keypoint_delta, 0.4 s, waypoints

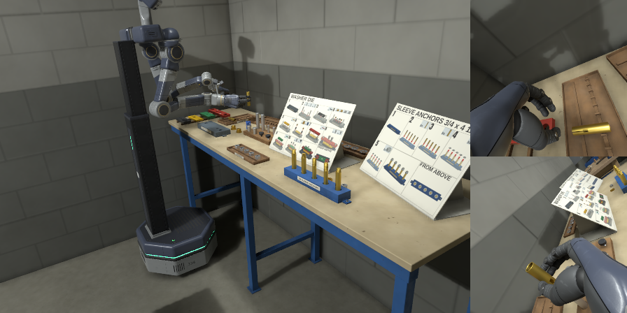R 41 387 1953, 85 16 50, 51 -2 -86, 15, tips 15 31 124, 24 60 125, 7 61 125, -10 42 56, -22 41 51. L -95 476 2275, 12 99 6, -66 13 -74, 26, tips 15 -26 125, 24 -68 125, 6 -67 125, -10 -40 66, -21 -39 59. Base. Camera 595, -3 35 93, 100 8 0

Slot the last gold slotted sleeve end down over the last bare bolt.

R503500494511493484495495508t501508498i499496499m499497498r500499500l501499501 L552551454450495525462507497t500500500i500501500m500500500r500500499l500501499 B500500500
